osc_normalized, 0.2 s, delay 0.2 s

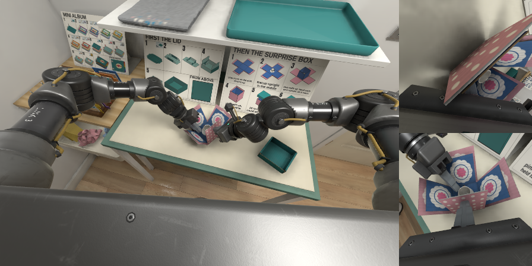R 473 -49 86, 44 48 -76, 74 -67 0, 0. L 508 33 23, -6 -58 -81, 4 -82 58, 0. Base. Head 3 59. Camera 116 5 636, 52 3 -85, 6 -100 0

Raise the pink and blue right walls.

[-0.020, -0.024, -0.003, 0.000, 0.000, 0.000, 1.00, 0.000, 0.000, 0.000, 0.000, 0.000, 0.000, 1.00, 0.000, 0.000, 0.000, 0.000, 0.000]
